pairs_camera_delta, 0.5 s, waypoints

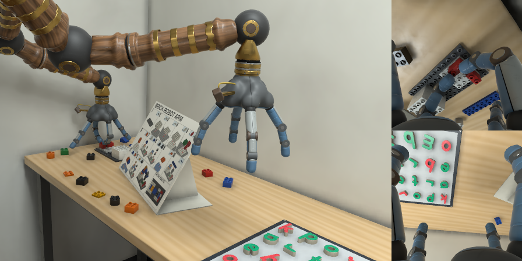R 109 46 933, -5 97 25, -9 -26 96, 195, tips 0 -110 179, 109 0 179, 0 109 179, -109 0 179. L -412 56 1708, -5 97 25, -65 -22 72, 18, tips 0 19 163, 138 0 165, 0 -19 163, -133 0 168. Base. Camera 540, 5 -97 -25

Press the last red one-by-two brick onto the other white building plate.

R: position x=+0 y=+0 z=+1 rotation rx=-0.2 ry=+0.0 rz=+0.3 thumb thumb_x=+0 thumb_y=+0 thumb_z=+0 | L: position x=+0 y=+11 z=+2 rotation rx=+0.0 ry=+0.5 rz=+0.1 grip=-15 thumb thumb_x=+0 thumb_y=-2 thumb_z=-1 index index_x=+1 index_y=+0 index_z=-1 middle middle_x=+0 middle_y=+4 middle_z=-2 ring ring_x=-6 ring_y=+0 ring_z=-5 | base forward=+0 left=+0 turn_left=+0.0
